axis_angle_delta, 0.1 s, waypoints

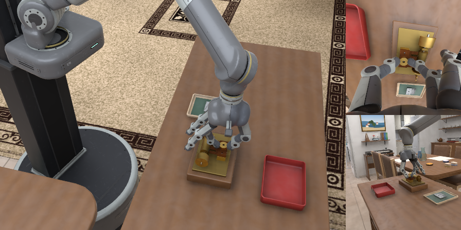R 724 9 90, 0 0 -100, -93 -37 0, 17, tips 0 -21 175, 30 101 174, 0 20 177, -30 106 171. Camera 977 -684 898, -38 61 -69, 85 53 0

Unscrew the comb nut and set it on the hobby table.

position: 0.0 0.0 0.0; rotation: 0.01 0.01 1.00 8.0; gripper: 0.4; thumb: 0.0 1.4 -0.5; index: 0.0 -0.5 0.2; middle: 0.0 -2.1 -0.8; ring: 0.0 -0.3 0.1
